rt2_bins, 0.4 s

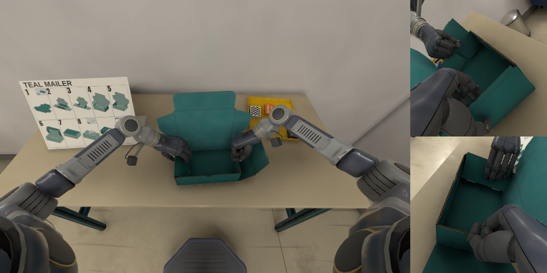R 445 -136 905, -27 4 -96, 15 99 -1, 0, tips 34 65 101, 21 42 64, 5 41 64, -10 38 58, -22 38 54. L 447 108 905, 8 -14 -99, 9 99 -13, 37, tips 16 -24 123, 21 -76 125, 4 -76 125, -13 -73 122, -27 -75 109. Base. Head 0 52. Camera 106 0 1492, 62 0 -79, 0 -100 0

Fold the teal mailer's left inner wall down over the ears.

0 128 128 128 128 128 128 255 128 128 128 128 128 128 128 128 128 128 128 128 128 127 128 123 134 117 140 120 111 178 128 126 128 128 129 128 128 130 128 128 131 128 128 130 128 128 128 128 128 128
